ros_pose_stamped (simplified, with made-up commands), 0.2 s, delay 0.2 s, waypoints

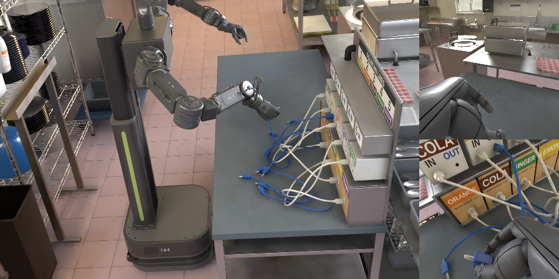R 553 -186 136, 34 70 -63, 66 -66 -37, 6, tips 14 25 105, 14 49 106, 6 38 52, -8 37 47, -18 35 43. L 446 355 228, 42 -50 -76, -77 -64 0, 17, tips 13 -19 104, 13 -60 105, 5 -37 62, -8 -34 56, -18 -33 50. Base. Camera 412 -1928 1178, -7 83 -55, 100 2 -9
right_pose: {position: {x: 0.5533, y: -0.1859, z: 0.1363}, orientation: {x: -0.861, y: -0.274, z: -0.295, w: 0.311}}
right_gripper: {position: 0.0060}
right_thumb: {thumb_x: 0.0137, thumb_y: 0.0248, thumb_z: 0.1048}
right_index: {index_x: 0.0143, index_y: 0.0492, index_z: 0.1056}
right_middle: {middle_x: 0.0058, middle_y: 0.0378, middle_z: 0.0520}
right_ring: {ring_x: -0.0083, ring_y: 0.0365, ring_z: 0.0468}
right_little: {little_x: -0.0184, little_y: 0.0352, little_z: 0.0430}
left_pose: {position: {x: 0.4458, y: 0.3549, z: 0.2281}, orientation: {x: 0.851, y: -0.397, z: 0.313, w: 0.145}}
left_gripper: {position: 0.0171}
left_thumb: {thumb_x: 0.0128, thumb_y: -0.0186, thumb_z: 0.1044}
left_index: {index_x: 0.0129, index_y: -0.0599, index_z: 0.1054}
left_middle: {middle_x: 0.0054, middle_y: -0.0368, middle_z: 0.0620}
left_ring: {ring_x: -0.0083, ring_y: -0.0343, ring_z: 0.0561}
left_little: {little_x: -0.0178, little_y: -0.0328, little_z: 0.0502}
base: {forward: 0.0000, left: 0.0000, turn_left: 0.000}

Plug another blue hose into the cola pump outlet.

right_pose: {position: {x: 0.5637, y: -0.2069, z: 0.1661}, orientation: {x: -0.889, y: -0.121, z: -0.314, w: 0.309}}
right_gripper: {position: 0.0000}
right_thumb: {thumb_x: 0.0157, thumb_y: 0.0397, thumb_z: 0.1006}
right_index: {index_x: 0.0157, index_y: 0.0342, index_z: 0.1001}
right_ring: {ring_x: -0.0084, ring_y: 0.0363, ring_z: 0.0469}
right_little: {little_x: -0.0178, little_y: 0.0342, little_z: 0.0441}
left_pose: {position: {x: 0.4458, y: 0.3553, z: 0.2279}, orientation: {x: 0.851, y: -0.396, z: 0.313, w: 0.146}}
left_thumb: {thumb_x: 0.0127, thumb_y: -0.0188, thumb_z: 0.1043}
left_index: {index_x: 0.0127, index_y: -0.0590, index_z: 0.1054}
left_middle: {middle_x: 0.0053, middle_y: -0.0369, middle_z: 0.0619}
left_ring: {ring_x: -0.0083, ring_y: -0.0342, ring_z: 0.0562}
left_little: {little_x: -0.0177, little_y: -0.0328, little_z: 0.0510}
base: {forward: 0.0000, left: -0.0001, turn_left: 0.000}
